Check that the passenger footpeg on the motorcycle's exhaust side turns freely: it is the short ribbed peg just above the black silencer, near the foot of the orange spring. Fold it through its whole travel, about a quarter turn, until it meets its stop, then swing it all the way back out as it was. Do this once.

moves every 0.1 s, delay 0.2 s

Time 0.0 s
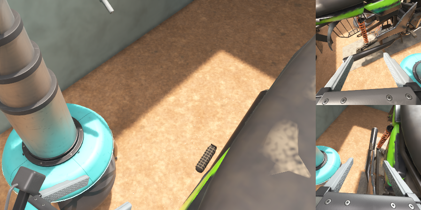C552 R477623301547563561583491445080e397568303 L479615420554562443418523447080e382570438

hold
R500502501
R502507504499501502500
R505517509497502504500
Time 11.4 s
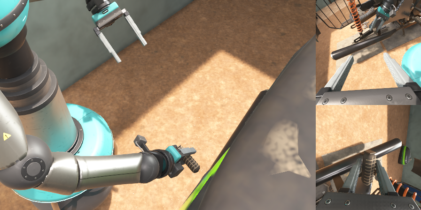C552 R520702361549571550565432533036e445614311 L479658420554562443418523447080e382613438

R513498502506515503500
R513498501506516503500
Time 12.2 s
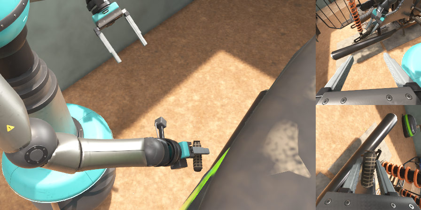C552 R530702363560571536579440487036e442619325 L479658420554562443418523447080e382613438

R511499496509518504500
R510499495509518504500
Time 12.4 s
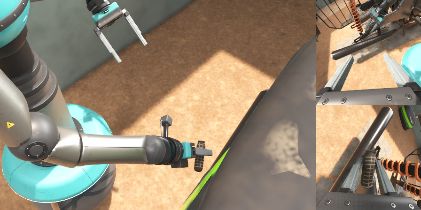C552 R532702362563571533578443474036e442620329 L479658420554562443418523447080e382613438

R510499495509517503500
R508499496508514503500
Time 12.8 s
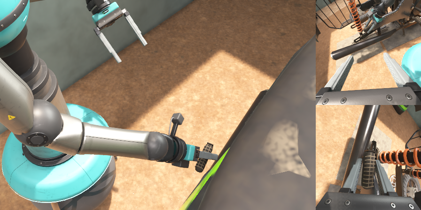C552 R536702360566570525571452447034e442620336 L479658420554562443418523447080e382613438

hold
hold
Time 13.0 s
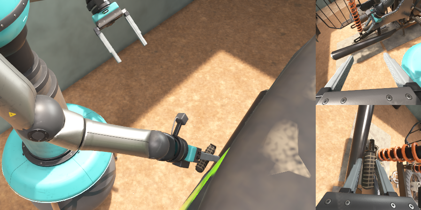C552 R536702360566571524569454444034e442620337 L479658420554562443418523447080e382613438

R502499500502502500521
hold
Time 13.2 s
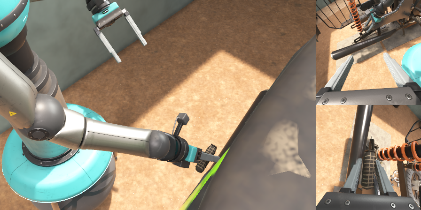C552 R536702360566571524569454444034e443620337 L479658420554562443418523447080e382613438

hold
hold
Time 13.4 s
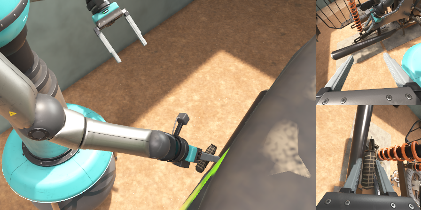C552 R537701359566571524569455443042e443620337 L479658420554562443418523447080e382613438

hold
hold
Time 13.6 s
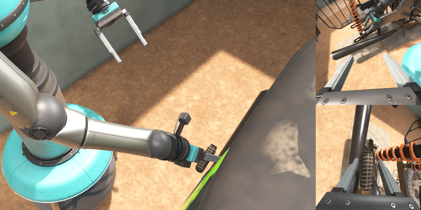C552 R537701360567571524568455442055e443620337 L479658420554562443418523447080e382613438

R495496499
R488487496
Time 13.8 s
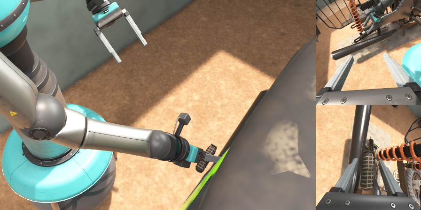C552 R537702360567571524568455442055e443620337 L479658420554562443418523447080e382613438

R478478493500500499525e459509495
R470470490
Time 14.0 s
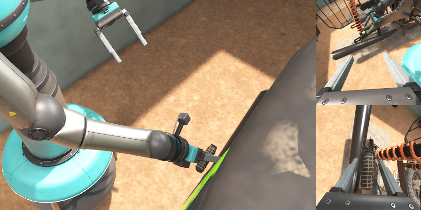C552 R536700359566571524568455442055e438621337 L479658420554562443418523447080e382613438

R467465488500500500500
R468465488
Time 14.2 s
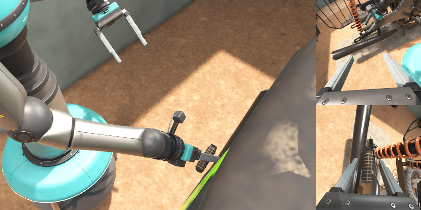C552 R530695357567570524568455442064e427623336 L479658420554562443418523447080e382613438

R473471490
R478478493
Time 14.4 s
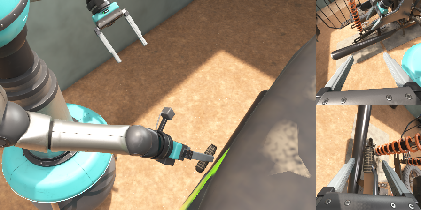C552 R522685354567571524568455442080e417623335 L479658420554562443418523447080e382613438

R487486496
R495494498
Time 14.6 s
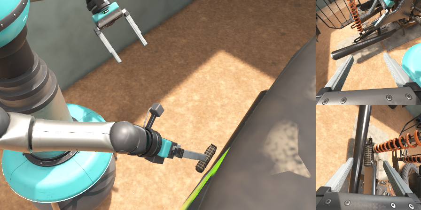C552 R518681353567570524568455442080e411623334 L479658420554562443418523447080e382613438

hold
hold
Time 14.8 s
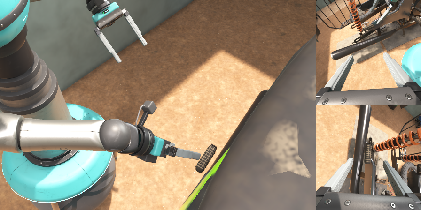C552 R515679352567570524568455442080e409622334 L479658420554562443418523447080e382613438

hold
R500500500
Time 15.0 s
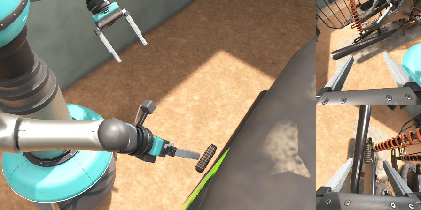C552 R515679352567570524568455442080e409622334 L479658420554562443418523447080e382613438

hold
hold
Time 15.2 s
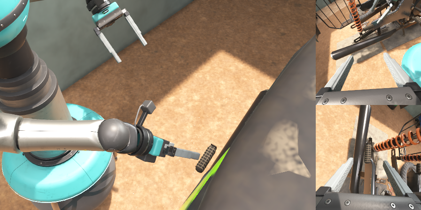C552 R515679352567570524568455442080e409622333 L479658420554562443418523447080e382613438

hold
hold
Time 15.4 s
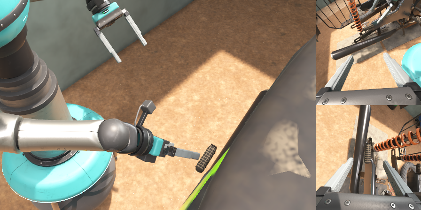C552 R515679352567570524568455442080e409622333 L479658420554562443418523447080e382613438

hold
hold
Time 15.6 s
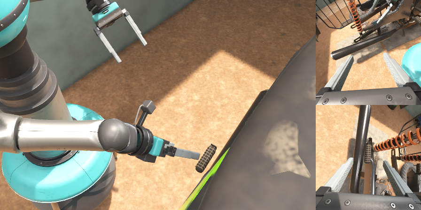C552 R515679352567570524568455442080e409622333 L479658420554562443418523447080e382613438

done
